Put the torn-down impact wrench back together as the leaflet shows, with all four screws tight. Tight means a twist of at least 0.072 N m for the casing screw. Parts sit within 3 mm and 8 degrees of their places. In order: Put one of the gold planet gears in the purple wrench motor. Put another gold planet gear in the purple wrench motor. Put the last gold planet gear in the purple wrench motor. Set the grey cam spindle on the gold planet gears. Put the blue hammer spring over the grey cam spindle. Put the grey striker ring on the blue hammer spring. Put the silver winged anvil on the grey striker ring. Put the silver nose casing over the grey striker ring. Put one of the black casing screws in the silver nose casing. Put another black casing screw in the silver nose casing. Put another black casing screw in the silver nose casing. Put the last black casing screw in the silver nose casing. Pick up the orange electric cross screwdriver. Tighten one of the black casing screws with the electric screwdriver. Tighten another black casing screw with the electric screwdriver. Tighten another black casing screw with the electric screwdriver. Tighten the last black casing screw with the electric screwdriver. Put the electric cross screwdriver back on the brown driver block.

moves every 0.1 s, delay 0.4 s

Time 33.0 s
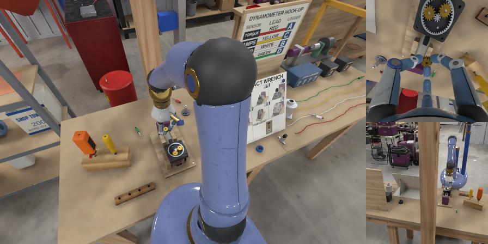C550 R486646358499600503404499471019t500482646i515508646m485509646e514536299

R500508500499500499500
Ri489495494m510495495
hold
hold
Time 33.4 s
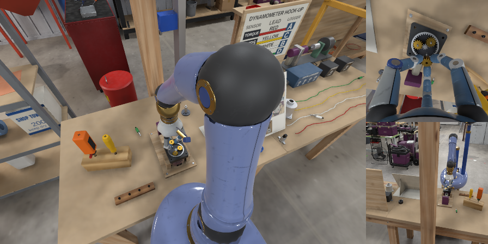C550 R491649346498600502403499477019t500482646i515508646m485509646e516533291

R500500500
R501501500
R501503500
R500505501
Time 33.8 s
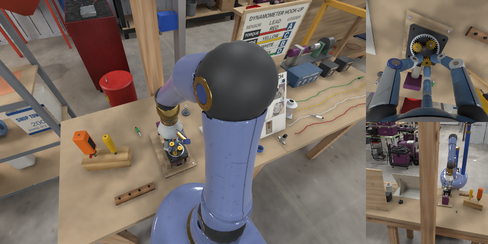C550 R492651346499600502403499477019t500482646i515508646m485509646e516534293

R500506501
R500505501
R500505500
R500499500
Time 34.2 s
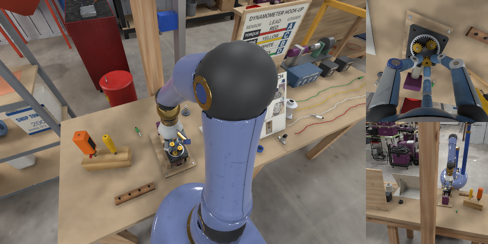C550 R492652346499600502403499477019t500482646i515508646m485509646e516534293

hold
hold
hold
R500500500
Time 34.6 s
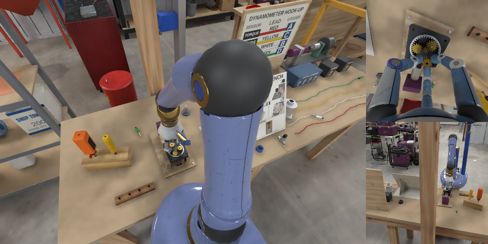C550 R492654346499600502403499477019t500482646i515508646m485509646e515534295

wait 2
R501500499i489495496m510494495
hold
R501500498
R501501499
hold
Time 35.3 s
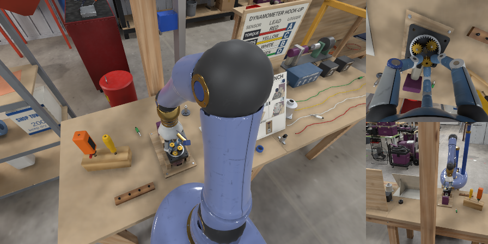C550 R492653346499600502403499477019t500482646i515508646m485509646e515534294

R500502500
R500503500
R500504500
hold
